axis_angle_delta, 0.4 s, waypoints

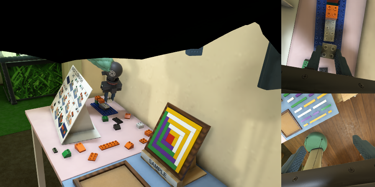R 599 -434 618, 0 0 -100, 0 -100 0, 110. L 743 634 98, -5 31 -95, 99 13 -1, 30. Base. Camera 423 -633 672, 35 86 -38, 93 -35 6

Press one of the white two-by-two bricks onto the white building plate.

right position: 0.0 0.1 0.0
left position: -1.3 6.0 -2.0; rotation: 0.20 -0.03 0.98 7.1; gripper: 0.0
base: 0.0 0.0 0.0
